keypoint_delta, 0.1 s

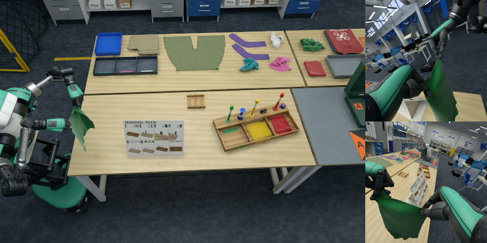R -667 1262 776, 15 91 38, 99 -16 -2, 0, tips 14 41 126, 16 54 126, 6 45 63, -10 43 56, -22 42 51. L -663 1287 920, -2 91 -42, -59 33 74, 0, tips 8 -63 116, 22 -24 111, 6 -52 69, -10 -43 56, -22 -42 51. Base. Camera 1725, 0 84 53, 100 0 0

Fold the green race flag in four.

R500500500t502515495i503486495m500499500r500500500l500500500 L497502501505499498508499501t509484491i501506496m500504499r499500501l501501501 B500500500
